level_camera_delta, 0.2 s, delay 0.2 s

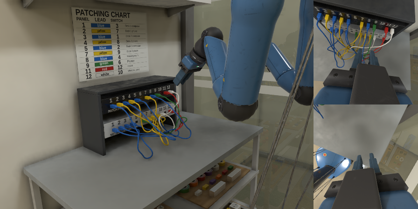R 373 217 1162, -34 92 21, 14 -17 98, 24. L 87 157 1027, -49 74 47, 69 0 73, 24. Base. Camera 437, -1 24 97, 100 4 0

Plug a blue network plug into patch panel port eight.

R500500501 L528492474504500505500 B500500500
